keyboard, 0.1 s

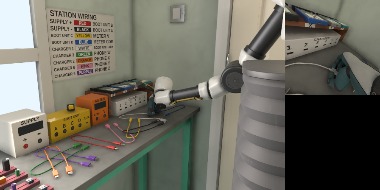R 30 365 1125, -27 95 15, 8 -13 99, 4, tips 18 32 105, 18 60 108, 7 43 71, -10 40 64, -21 39 57. Base. Camera 361, 0 23 97, 100 0 0

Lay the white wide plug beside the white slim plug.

> r3 w1 x4 middle 0 0 -1 ring 0 0 -1
